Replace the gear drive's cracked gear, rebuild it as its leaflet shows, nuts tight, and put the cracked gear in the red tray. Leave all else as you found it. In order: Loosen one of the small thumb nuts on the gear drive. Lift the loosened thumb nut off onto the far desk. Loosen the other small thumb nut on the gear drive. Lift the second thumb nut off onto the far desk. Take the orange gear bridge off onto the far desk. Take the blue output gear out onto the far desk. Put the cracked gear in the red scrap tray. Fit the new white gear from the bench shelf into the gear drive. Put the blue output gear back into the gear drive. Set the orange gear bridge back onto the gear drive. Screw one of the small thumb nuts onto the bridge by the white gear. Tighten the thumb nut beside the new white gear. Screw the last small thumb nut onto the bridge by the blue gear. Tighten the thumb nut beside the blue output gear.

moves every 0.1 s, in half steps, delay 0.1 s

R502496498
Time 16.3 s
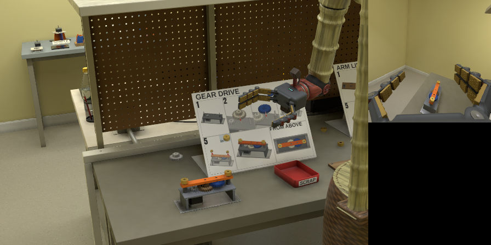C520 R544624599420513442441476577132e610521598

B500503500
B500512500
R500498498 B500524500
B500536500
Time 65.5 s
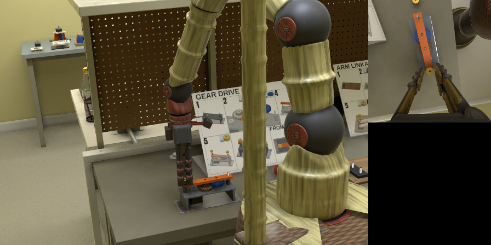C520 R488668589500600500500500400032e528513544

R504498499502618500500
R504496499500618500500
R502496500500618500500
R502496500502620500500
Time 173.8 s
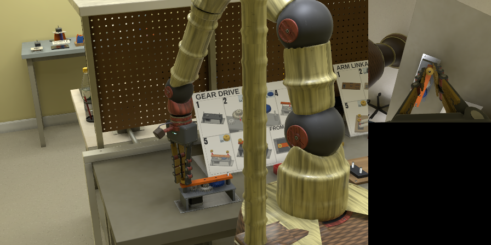C520 R488668589499600499446500584020e528514544

R504498501502620498512
R505498503502620498500
R505498503502612498500
R502496502502572498500
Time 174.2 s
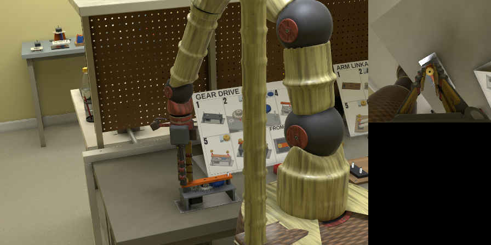C520 R488669589500600499532501595021e528514544

R502496500
hold
hold
hold
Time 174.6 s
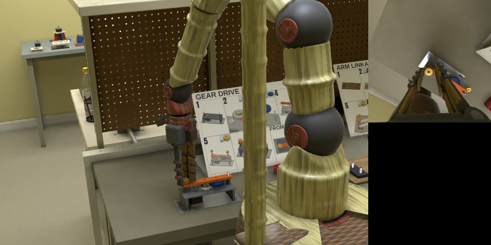C520 R489669589500600500560500580032e528514544

hold
R504496499500452502500
R504496499500402502500
R502498498498382500500
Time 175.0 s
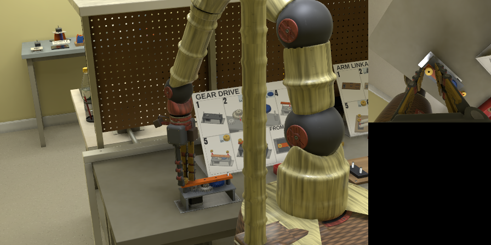C520 R489668589500600500538500593032e528514544

R502498498498382500500
R502498500498382502500
R504496499500382502500
R504496499500380500500
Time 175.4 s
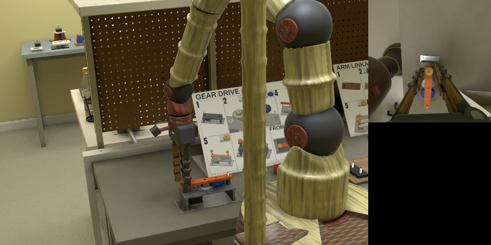C520 R488669589500600500452500588032e528514544

R502496500498380500500
R502498500498382500500
R502498500498382502500
R504496497500382502500
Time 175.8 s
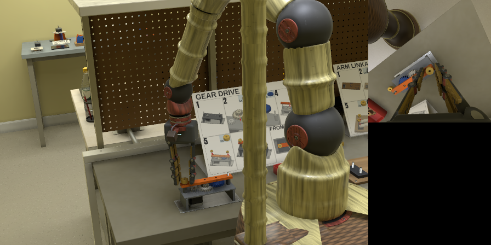C520 R488669589500600500401500517032e528514544

R504496499500382500500
R502496500500380500500
R502498500498380500500
R502498500498382500500
